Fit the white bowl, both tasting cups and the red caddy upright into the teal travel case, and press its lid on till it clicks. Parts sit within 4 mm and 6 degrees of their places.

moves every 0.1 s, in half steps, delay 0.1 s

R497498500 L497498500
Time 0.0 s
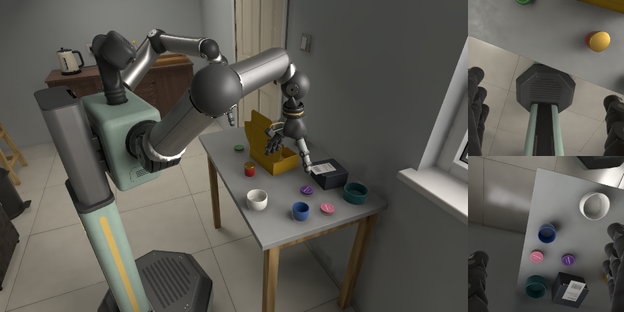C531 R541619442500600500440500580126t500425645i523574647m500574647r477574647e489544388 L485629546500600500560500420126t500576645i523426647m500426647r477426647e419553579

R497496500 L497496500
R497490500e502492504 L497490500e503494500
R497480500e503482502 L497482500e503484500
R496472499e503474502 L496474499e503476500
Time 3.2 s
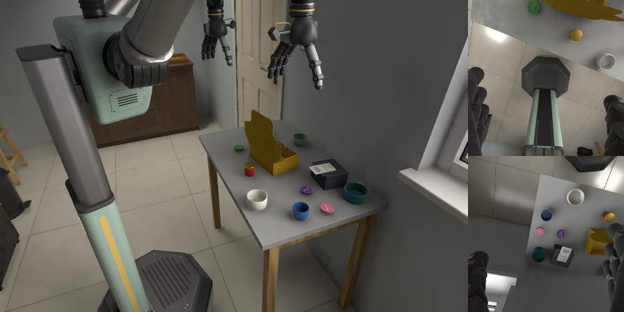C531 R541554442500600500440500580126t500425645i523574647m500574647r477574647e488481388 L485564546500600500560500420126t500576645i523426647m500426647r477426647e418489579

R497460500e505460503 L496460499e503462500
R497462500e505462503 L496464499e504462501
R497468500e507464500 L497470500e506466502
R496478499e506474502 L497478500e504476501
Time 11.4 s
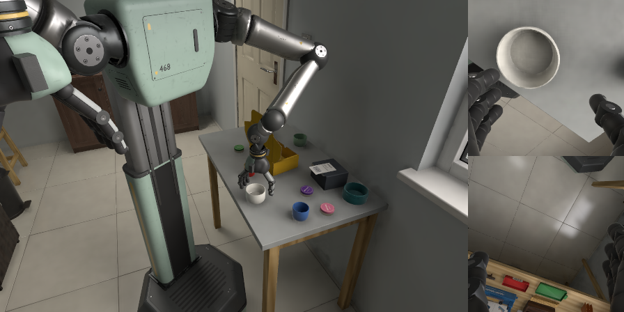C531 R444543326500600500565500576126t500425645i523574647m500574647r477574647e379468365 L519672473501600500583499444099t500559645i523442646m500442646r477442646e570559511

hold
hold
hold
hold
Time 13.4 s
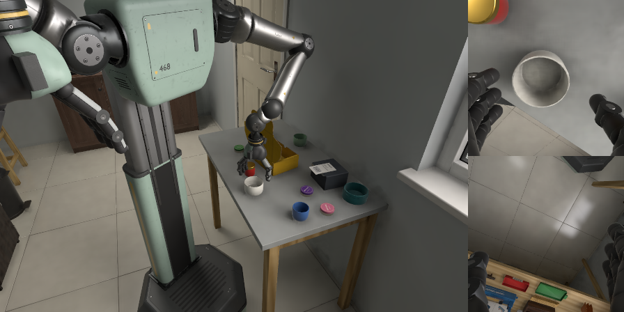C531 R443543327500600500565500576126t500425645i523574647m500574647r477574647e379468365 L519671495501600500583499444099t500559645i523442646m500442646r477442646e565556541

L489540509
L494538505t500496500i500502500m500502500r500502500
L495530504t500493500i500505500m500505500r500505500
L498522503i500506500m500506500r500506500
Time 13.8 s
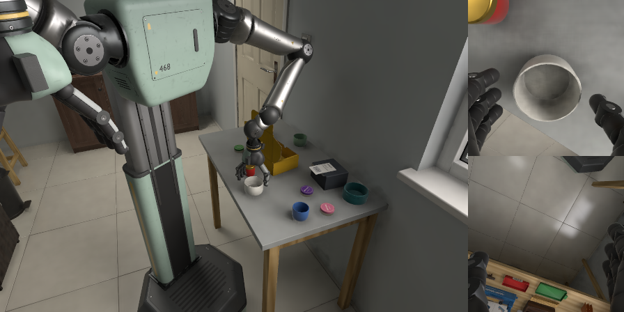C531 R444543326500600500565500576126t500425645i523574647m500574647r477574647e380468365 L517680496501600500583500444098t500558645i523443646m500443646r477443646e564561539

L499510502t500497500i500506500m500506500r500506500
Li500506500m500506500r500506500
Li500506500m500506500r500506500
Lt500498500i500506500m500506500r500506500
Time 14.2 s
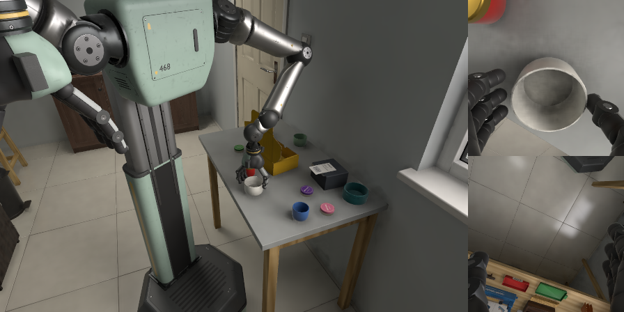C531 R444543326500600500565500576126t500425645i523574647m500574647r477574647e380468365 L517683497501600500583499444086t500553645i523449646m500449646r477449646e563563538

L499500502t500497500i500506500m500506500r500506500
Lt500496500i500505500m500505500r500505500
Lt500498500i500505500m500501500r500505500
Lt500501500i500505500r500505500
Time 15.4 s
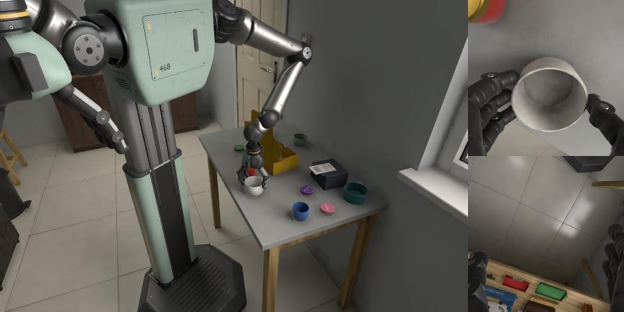C531 R444543326500600500565500576126t500425645i523574647m500574647r477574647e380468365 L517683496501600500583499444077t500551645i523463647m500456646r477462647e563563538

Li500512498m500513499r500513498
Lt500477498
hold
L499496502
L499492502
L500486500
L498478499
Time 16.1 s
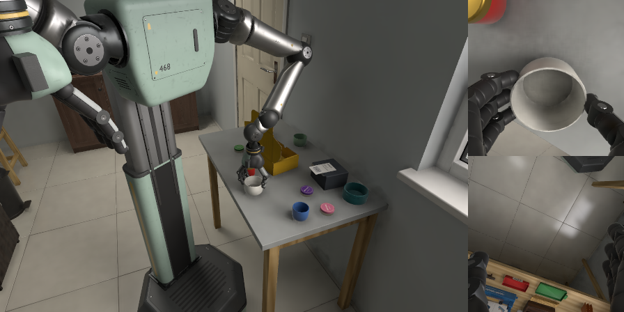C531 R444543326500600500565500576126t500425645i523574647m500574647r477574647e380468365 L517682497500600500583499444076t500550645i523463646m500456646r477462647e563562539

L499466502
L498454503
L499448502
L499452502
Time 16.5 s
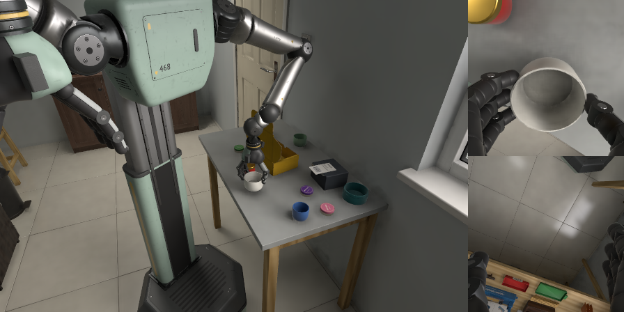C531 R444543326500600500565500576126t500425645i523574647m500574647r477574647e380468365 L517675496500600500583500444076t500550645i523463646m500456646r477462647e564559541

L499470502
hold
hold
hold
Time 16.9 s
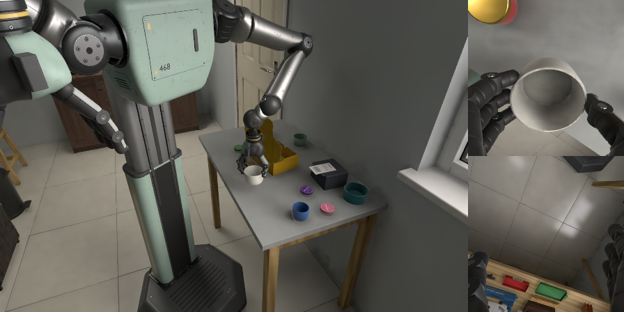C531 R443543327500600500565500576126t500425645i523574647m500574647r477574647e380468365 L517668496501600500583499444076t500550645i523463646m500456646r477462647e564556543

hold
hold
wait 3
L503470495500492500500
L511444484499482502500
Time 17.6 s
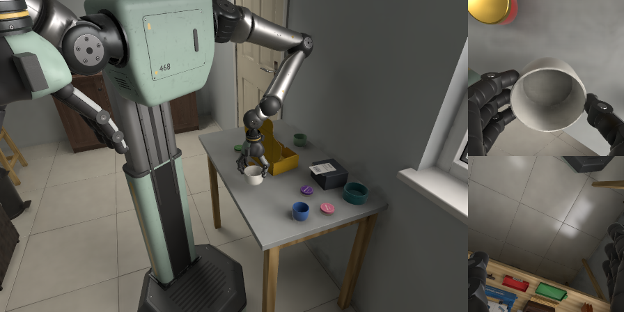C531 R444543327500600500565500576126t500425645i523574647m500574647r477574647e380468365 L517669496501600500583499444076t500550645i523463646m500456646r477462647e564556543

L530450457500478500500
L549472434500478500500
L569486429500478500500
L585494442500478500500
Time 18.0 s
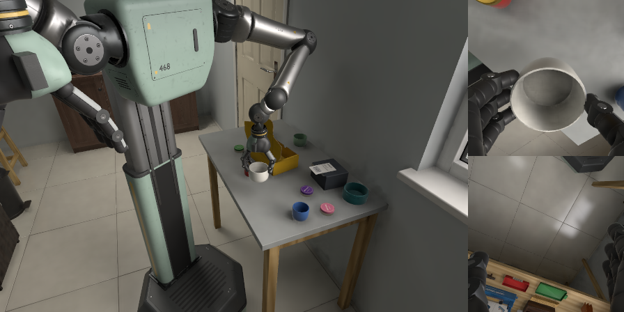C531 R443543327500600500565500576126t500425645i523574647m500574647r477574647e380468365 L523659488500600499590500457076t500550645i523463646m500456646r477462647e568552539

L595500459500478500500e510478485
L600500475500478500500e507476497
L604500487500480497500e505476511
L606500499500480497500
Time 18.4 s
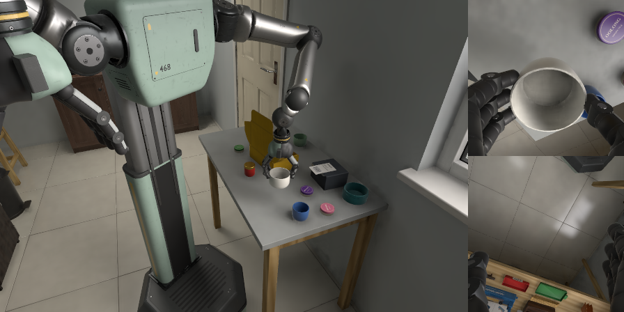C531 R444543326500600500565500576126t500425645i523574647m500574647r477574647e379468365 L543659477500600500596500473076t500550645i523463646m500456646r477462647e570548535

L605500503500478500500
L607496504500478500500
L607496507498478499500
L604496505498478499500
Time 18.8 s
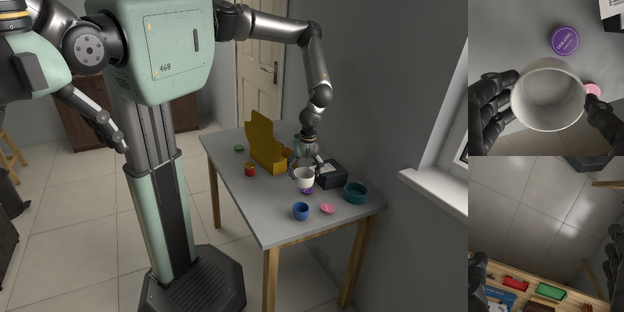C531 R444543327500600500565500576126t500425645i523574647m500574647r477574647e379468365 L567659477500600500599500489076t500550645i523463646m500456646r477462647e570544538

L607496504501478498500
L607498504501478498500
L604498505498478499500
L606498506498478499500
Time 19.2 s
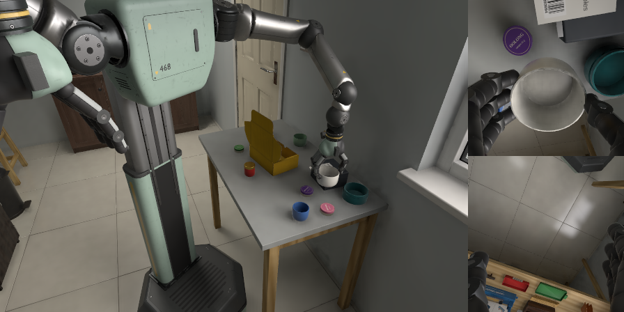C531 R444543327500600500565500576126t500425645i523574647m500574647r477574647e379468365 L591659478500600500600500506076t500549645i523463646m500456646r477462647e571544535

L603500506501480498500e512506448
L597506507501480498500e513510436
L574524506501478498500
L548542504500478497500
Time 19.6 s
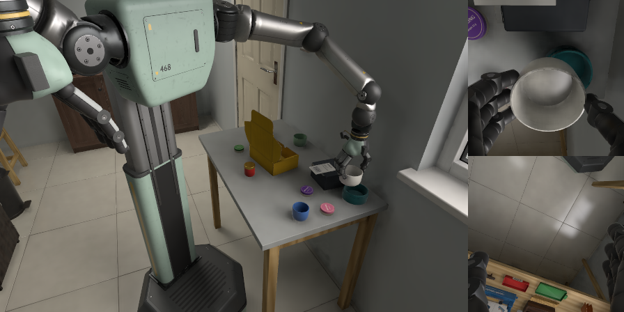C531 R444543327500600500565500576126t500425645i523574647m500574647r477574647e379469365 L613661479500600500598500521076t500549645i523463646m500456646r477462647e573546525

L520544502
L505532503
L499514502
L496502502500498500500
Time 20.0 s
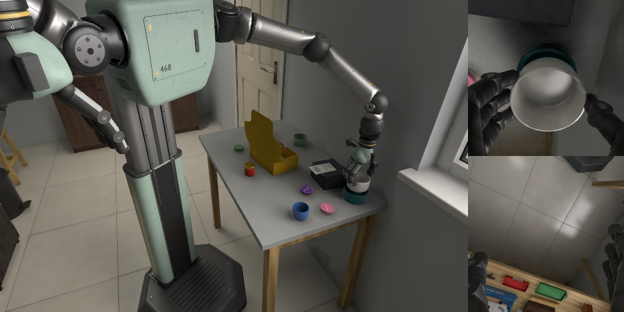C531 R444543326500600500565500576126t500425645i523574647m500574647r477574647e379469365 L620669479500600499595500531076t500549645i523463646m500456646r477462647e572552516

hold
L497498500
hold
L496504499
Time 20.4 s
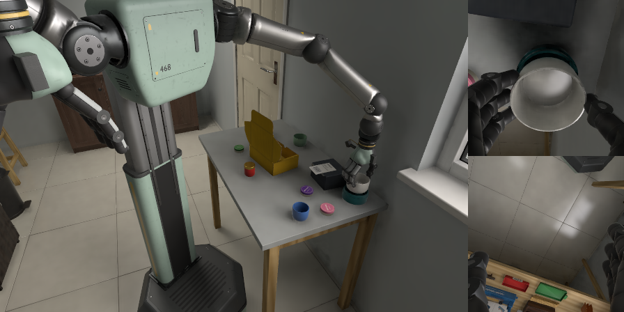C531 R444543327500600500565500576126t500425645i523574647m500574647r477574647e379469365 L620670480500600499595500532076t500549645i523463646m500456646r477462647e572553516

L494510501
L494516501
L497520500
L497522500
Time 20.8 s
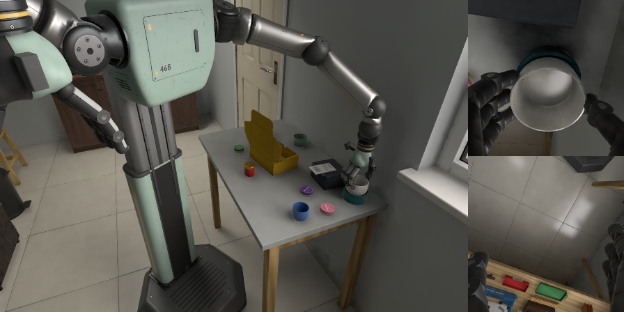C531 R444543327500600500565500576126t500425645i523574647m500574647r477574647e379469365 L620673479500600499595500532076t500549645i523463646m500456646r477462647e572554515

L497526500
L500524500
L500514500t500483499i500509499m500509500r500509499
L497506500t500494500i500503500m500503500r500503500
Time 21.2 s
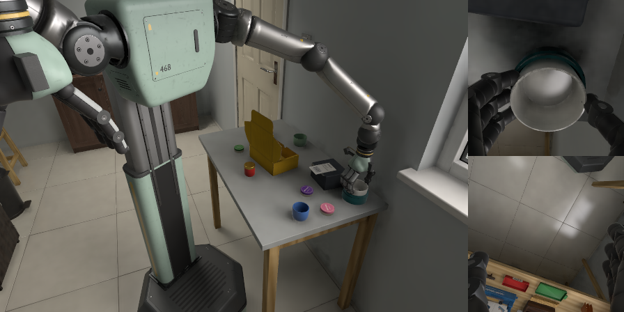C531 R444543326500600500565500576126t500425645i523574647m500574647r477574647e379469365 L620679479500600499595500532076t500550645i523463646m500456646r477462647e570559511

L496502502t500501500i500499500m500499500r500499500
hold
Li500499500m500499500r500499500
Lt500501500i500498500m500499500r500499500
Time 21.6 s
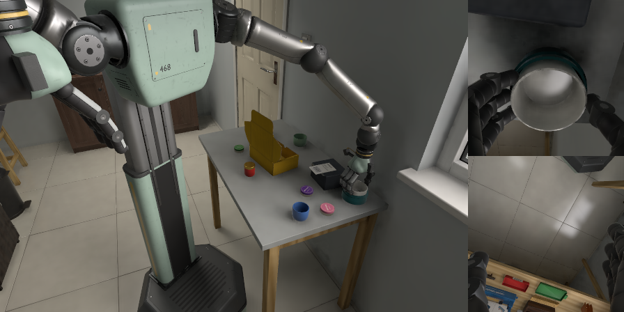C531 R443543327500600500565500576126t500425645i523574647m500574647r477574647e379469365 L620680479500600499595500532080t500552645i523462646m500455646r477461647e570560510

Lt500502500i500497500m500497500r500497500
Lt500506500i500491500m500494500r500491500
Lt500508500i500485500m500491500r500484500
L499496502t500509500i500484500m500490500r500484500
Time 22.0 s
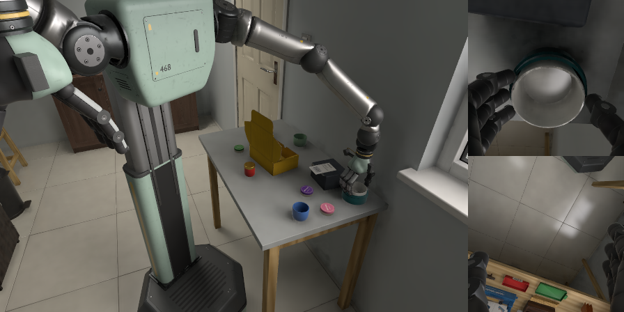C531 R444543327500600500565500576126t500425645i523574647m500574647r477574647e379469365 L620680479500600500595500532087t500555645i523456646m500451646r477455647e570560510

L499494502t500506500r500490500
Lt500502500m500497500
Lt500499500m500499500
L497498500t500498500
hold
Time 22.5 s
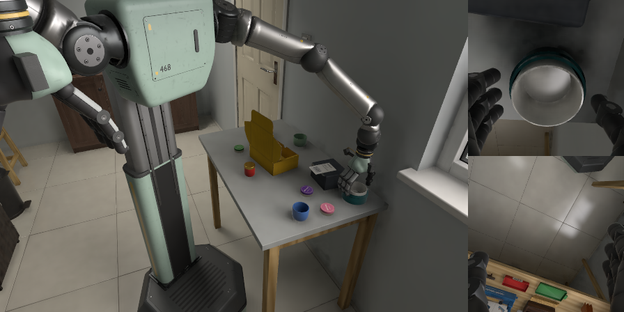C531 R444543327500600500565500576126t500425645i523574647m500574647r477574647e379469365 L620679479500600499595500532099t500560645i523443646m500443647r477443647e570559511

L497482500
L499452502
L495426514500496500500
L489418534500488500500
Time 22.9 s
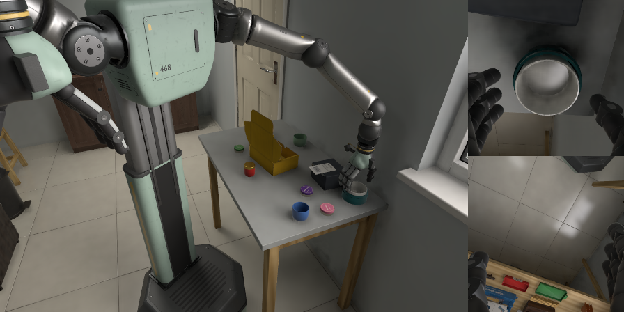C531 R444543326500600500565500576126t500425645i523574647m500574647r477574647e379469365 L620672479501600499595500532099t500559645i523443646m500443647r477443647e571556514

L481430558500480500500t500497500i500504500m500504500r500502499
L475458580502478501500t500495500m500505500r500504499
L472482595500478503500i500504500r500504500
L472494600499478502500m500501500r500501500
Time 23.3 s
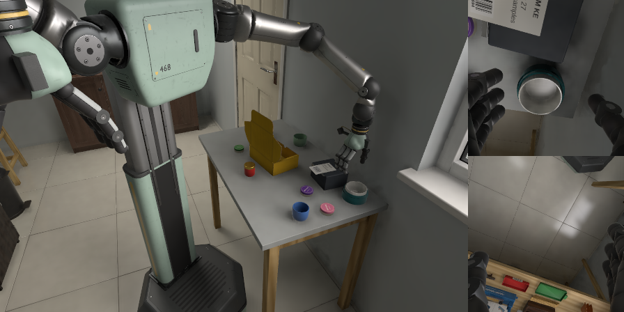C531 R443543327500600500565500576126t500425645i523574647m500574647r477574647e379469365 L616660493501600500589499545092t500556645i523446646m500446646r477446646e571546533

L472496600500478500500t500491501i500505501m500504501r500504501e472478575
L472498600500480500500t500501500i500501500m500501500r500501500e473478567
L470498601500480500500t500498500i500502500m500503500r500503500
L469498600500478500500t500502500i500498500m500499500r500499500
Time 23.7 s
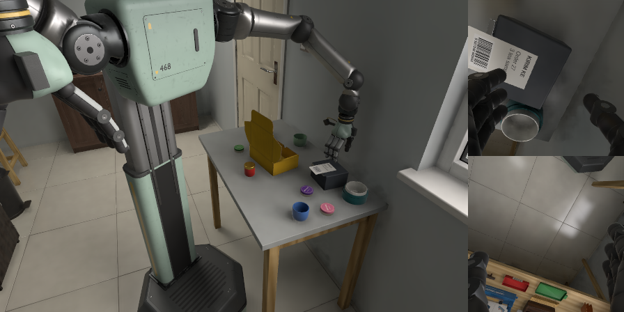C531 R444543327500600500565500576126t500425645i523574647m500574647r477574647e379468365 L610660516501600500581499559086t500552645i523449647m500449647r477448647e565541550

L470498601500478500500r500499500
L470500601499478502500
L472498600500478500500
L472498600500478500500
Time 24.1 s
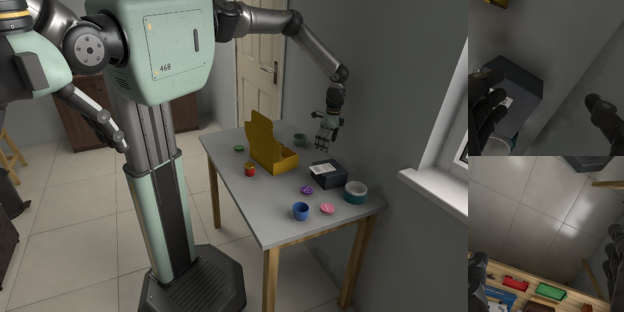C531 R444543327500600500565500576126t500425645i523574647m500574647r477574647e379469365 L604660538500600500569500572088t500554645i523447647m500448647r477448647e557537563

L470500601500480500500
L470500601500478500500
L470498599500478500500
L470496599500480500500
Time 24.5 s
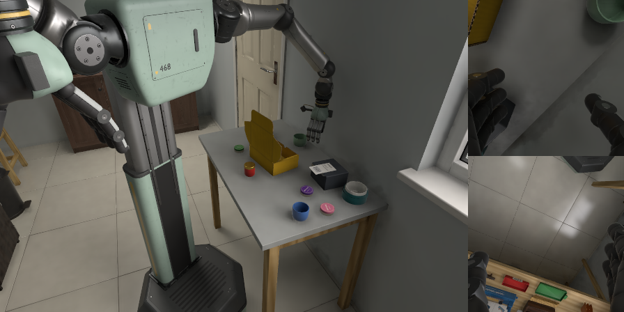C531 R444543327500600500565500576126t500425645i523574647m500574647r477574647e380468365 L598660560500600500557500582088t500554645i523447647m500448647r477448647e550533572

L472498600500480500500
L470500601500478500500
L471510597500478500500
L473526591500478500500
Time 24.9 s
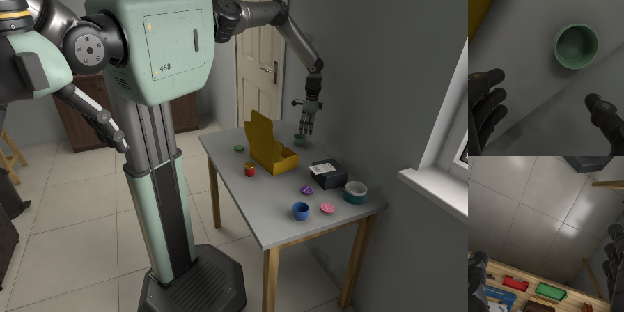C531 R444543327500600500565500576126t500425645i523574647m500574647r477574647e380468365 L592661582500600500543500590088t500554645i523447647m500448647r477448647e545529577

L479540568500484500500
L486550537501492498500
L492542514
L495518504
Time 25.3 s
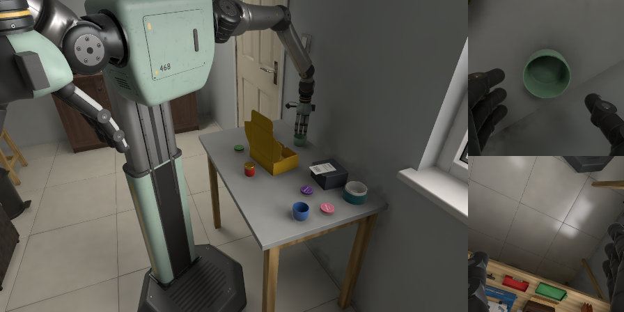C531 R444543327500600500565500576126t500425645i523574647m500574647r477574647e380468365 L589670594500600500534500594088t500554645i523447647m500448647r477448647e547534575

hold
hold
hold
L496516499
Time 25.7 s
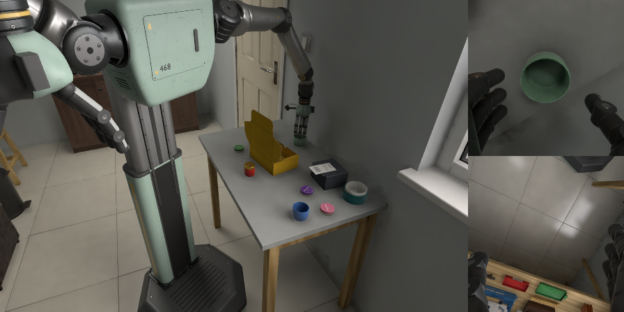C531 R444543327500600500565500576126t500425645i523574647m500574647r477574647e380468365 L588671594500600500534500594088t500554645i523447647m500448647r477448647e548536574

L494534498t500498500i500501500m500501500r500501500
L495540497t500495500i500504500m500504500r500504500
L496538499
L496528499i500504500m500504500r500505500
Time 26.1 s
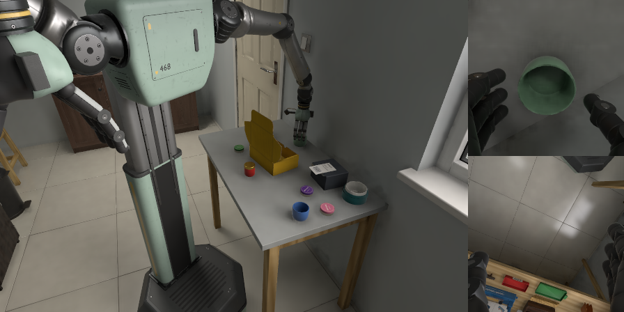C531 R444543327500600500565500576126t500425645i523574647m500574647r477574647e380468365 L588679594500600500534500594084t500551645i523449647m500450647r477450647e550541571

L496518499i500504500m500504500r500505500
L497508500i500505500m500504500r500505500
Lt500498500m500504500r500505500
Lt500497500i500505500m500504500r500505500
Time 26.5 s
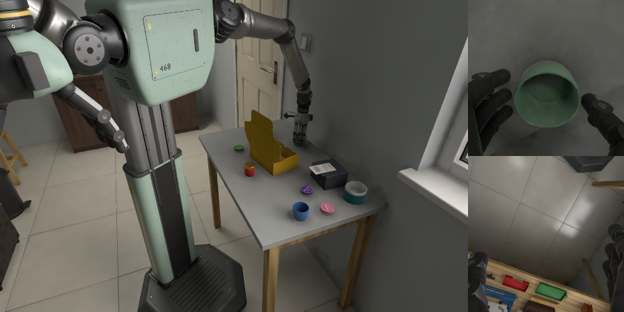C531 R444543327500600500565500576126t500425645i523574647m500574647r477574647e380468365 L588683594500600500534500594077t500549645i523454647m500454647r477455647e551546568

Lt500497500i500505500m500505500r500505500
Lt500497500i500505500m500505500r500505500
Lt500497500i500505500m500505500r500505500
Lt500496500i500505500m500500499r500505500
Lt500501500i500505500r500505500
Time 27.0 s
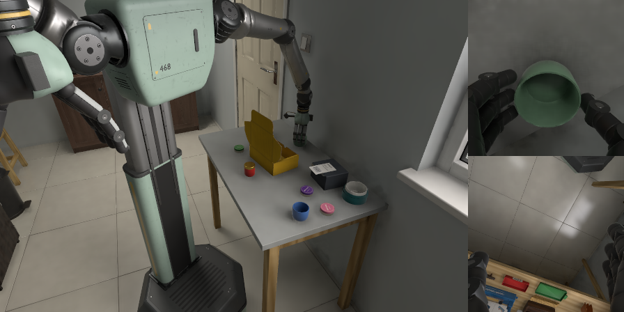C531 R444543327500600500565500576126t500425645i523574647m500574647r477574647e380468365 L588682594500600501534500594069t500546645i523461647m500459647r477462647e551546568

Li500505500r500505500
Li500505500r500505500
Li500505500r500505500
Li500505500m500500501r500499500
Li500505500r500499500
Lt500495499i500502499m500503500r500503499
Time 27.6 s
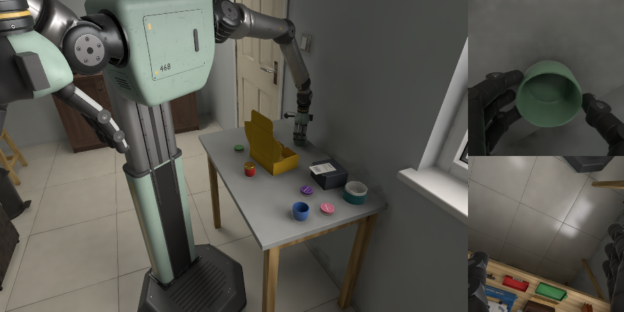C531 R444543327500600500565500576126t500425645i523574647m500574647r477574647e380468365 L588682594500600501534499594072t500548645i523468647m500458646r477467647e551546568

Lt500487499i500505499m500507500r500508499
Lt500479498i500509498m500510499r500511498
Lt500479498i500511498m500510499r500511498
Lt500478497i500513498m500511499r500512498
Lt500479497
hold
Li500512497
L498496499
L498492499
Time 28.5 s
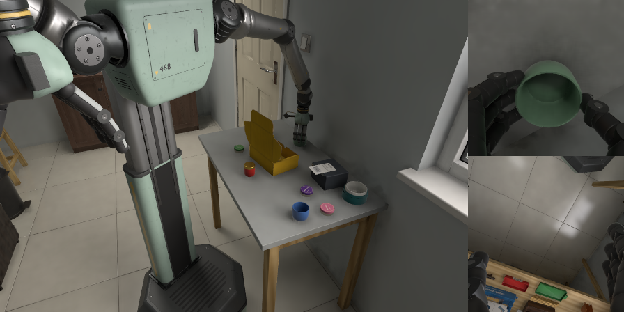C531 R444543327500600500565500576126t500425645i523574647m500574647r477574647e380468365 L588682594500600500534500594066t500545645i523469647m500461647r477469647e551546568

L499484502
L496476502
L497464500
L499452502
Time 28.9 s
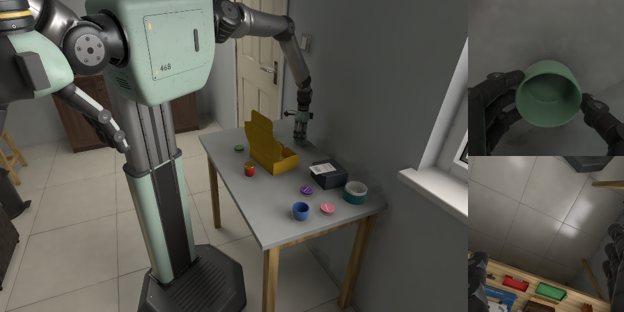C531 R444543327500600500565500576126t500425645i523574647m500574647r477574647e380468365 L588679594500600501534499594066t500545645i523469647m500461647r477469647e551543570

L499446502
L496448499
L497466498
hold
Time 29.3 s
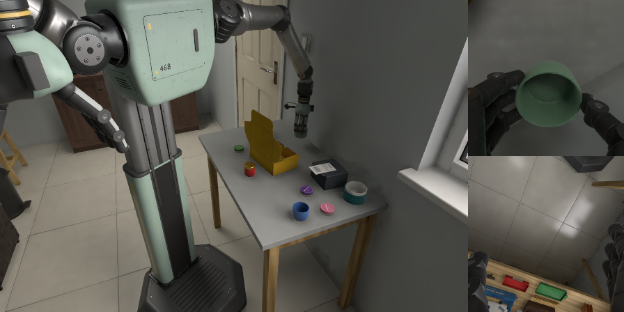C531 R444543327500600500565500576126t500425645i523574647m500574647r477574647e380468365 L588669594500600501534499594066t500545645i523469647m500461647r477469647e547534575

hold
hold
hold
L500470490500504500500
